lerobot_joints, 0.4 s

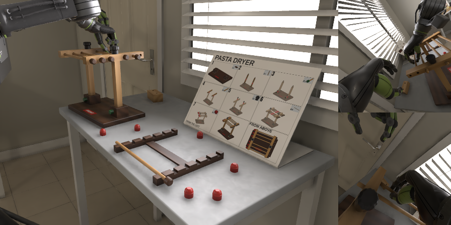R joints 103 -7 -92 89 51 -78 81, 480 193 258, 25 4 -97, 90 34 25, 6, tips 14 38 125, 21 59 125, 4 58 124, -10 40 66, -22 39 60. L joints 98 82 -80 91 136 -64 -50, 472 354 337, 24 -35 -91, -51 75 -42, 46, tips 15 -16 124, 23 -77 125, 6 -77 125, -10 -40 66, -21 -39 59. Torso joints 472. Base. Camera 257 -1054 401, 35 88 -33, 93 -37 0
{"right_j1.pos": 102.5, "right_j2.pos": -6.8, "right_j3.pos": -92.4, "right_j4.pos": 89.1, "right_j5.pos": 50.8, "right_j6.pos": -77.8, "right_j7.pos": 81.5, "right_grip.pos": 6, "right_thumb_x.pos": 13.6, "right_thumb_y.pos": 37.7, "right_thumb_z.pos": 124.9, "right_index_x.pos": 21.4, "right_index_y.pos": 58.5, "right_index_z.pos": 125.4, "right_middle_x.pos": 3.5, "right_middle_y.pos": 58.3, "right_middle_z.pos": 124.2, "right_ring_x.pos": -9.7, "right_ring_y.pos": 40.0, "right_ring_z.pos": 65.8, "right_little_x.pos": -21.6, "right_little_y.pos": 38.9, "right_little_z.pos": 59.7, "left_j1.pos": 98.1, "left_j2.pos": 81.8, "left_j3.pos": -80.0, "left_j4.pos": 90.8, "left_j5.pos": 136.3, "left_j6.pos": -64.2, "left_j7.pos": -49.7, "left_grip.pos": 48, "left_thumb_x.pos": 15.2, "left_thumb_y.pos": -16.4, "left_thumb_z.pos": 124.3, "left_index_x.pos": 23.5, "left_index_y.pos": -77.4, "left_index_z.pos": 125.3, "left_middle_x.pos": 6.0, "left_middle_y.pos": -77.4, "left_middle_z.pos": 125.3, "left_ring_x.pos": -9.8, "left_ring_y.pos": -39.9, "left_ring_z.pos": 66.0, "left_little_x.pos": -21.4, "left_little_y.pos": -39.4, "left_little_z.pos": 59.2, "t1.pos": 471.6, "forward.pos": 0.0, "left.pos": 0.0, "turn_left.pos": 0.0}

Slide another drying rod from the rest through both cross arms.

{"right_j1.pos": 103.6, "right_j2.pos": -10.9, "right_j3.pos": -92.7, "right_j4.pos": 85.7, "right_j5.pos": 51.8, "right_j6.pos": -77.9, "right_j7.pos": 82.4, "right_grip.pos": 0, "right_thumb_x.pos": 13.9, "right_thumb_y.pos": 46.7, "right_thumb_z.pos": 122.1, "right_index_x.pos": 20.8, "right_index_y.pos": 55.8, "right_index_z.pos": 124.5, "right_middle_x.pos": 3.8, "right_middle_y.pos": 54.6, "right_middle_z.pos": 122.6, "right_ring_x.pos": -9.7, "right_ring_y.pos": 40.0, "right_ring_z.pos": 65.8, "right_little_x.pos": -21.1, "right_little_y.pos": 39.1, "right_little_z.pos": 59.7, "left_j1.pos": 98.3, "left_j2.pos": 81.7, "left_j3.pos": -79.9, "left_j4.pos": 90.8, "left_j5.pos": 136.1, "left_j6.pos": -64.3, "left_j7.pos": -49.5, "left_grip.pos": 48, "left_thumb_x.pos": 15.2, "left_thumb_y.pos": -16.9, "left_thumb_z.pos": 124.3, "left_index_x.pos": 23.5, "left_index_y.pos": -77.6, "left_index_z.pos": 125.3, "left_middle_x.pos": 6.0, "left_middle_y.pos": -76.8, "left_middle_z.pos": 125.2, "left_ring_x.pos": -9.8, "left_ring_y.pos": -39.8, "left_ring_z.pos": 66.0, "left_little_x.pos": -20.9, "left_little_y.pos": -39.5, "left_little_z.pos": 58.4, "t1.pos": 470.3, "forward.pos": 0.1, "left.pos": -0.1, "turn_left.pos": 0.0}
